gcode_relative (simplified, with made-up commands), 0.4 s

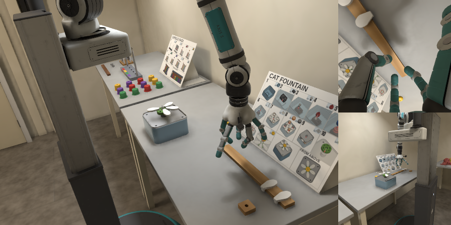R 405 -351 132, 0 1 -100, 3 100 1, 41, tips 0 -22 147, 112 -36 130, 18 25 147, -19 26 147, -86 -28 147. Base. Camera -122 -983 686, 36 82 -45, 87 -46 -14

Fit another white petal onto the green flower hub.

G91 G1 X12.8 Y-96.4 Z-36.1 A0.1 B0.1 C-3.5 S41.0
